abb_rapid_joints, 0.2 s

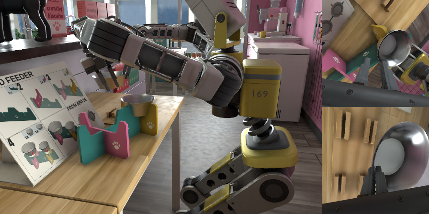R joints 123 51 -111 102 -78 71 -66, 501 -206 167, 34 16 -93, 84 39 37, 4. L joints 118 29 -104 83 -44 95 -7, 420 96 196, -31 -20 -93, -81 -46 37, 24. Torso joints 230. Base. Camera 17 911 408, 26 -92 -31, -96 -26 -2
T_ROB_R: MoveAbsJ [122.9,50.8,-110.9,102.4,-77.8,70.8,-65.5], vmax, fine, tool0;
T_ROB_R: g_MoveTo 4.0;
T_ROB_L: MoveAbsJ [118.1,29.3,-104.3,83.0,-44.4,95.0,-7.4], vmax, fine, tool0;
T_ROB_L: g_MoveTo 23.8;
Set_torso [230.2];
Set_base [0.0,0.0,0.0];

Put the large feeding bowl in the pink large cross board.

T_ROB_R: MoveAbsJ [123.0,50.9,-110.8,102.5,-77.9,70.8,-65.5], vmax, fine, tool0;
T_ROB_R: g_MoveTo 0.0;
T_ROB_L: MoveAbsJ [120.7,35.7,-105.1,86.2,-46.1,97.1,-5.7], vmax, fine, tool0;
